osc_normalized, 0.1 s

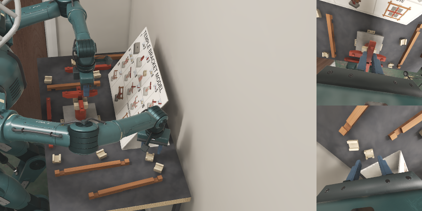R 587 -226 904, 4 10 -99, -92 39 0, 48. L 375 -3 1017, 0 0 -100, -4 -100 0, 15. Base. Camera 233 -1152 2200, 24 64 -73, 96 -24 11

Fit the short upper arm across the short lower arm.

[0.000, 0.000, 0.000, 0.000, 0.000, 0.000, 0.12, 0.000, 0.000, 0.000, 0.000, 0.000, 0.000, 0.84, 0.000, 0.000, 0.000]
